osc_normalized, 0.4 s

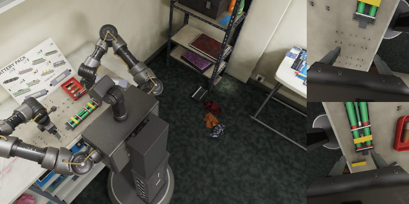R 401 -98 941, 1 0 -100, 100 -3 1, 74. L 437 215 954, 0 0 -100, -100 3 0, 100. Base. Camera -391 322 2172, 33 -43 -84, -79 -61 0

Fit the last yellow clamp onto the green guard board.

[-0.061, -0.324, -0.097, 0.006, 0.001, 0.014, -0.35, 0.000, 0.000, 0.000, 0.000, 0.000, 0.000, -0.82, 0.000, 0.000, 0.000]
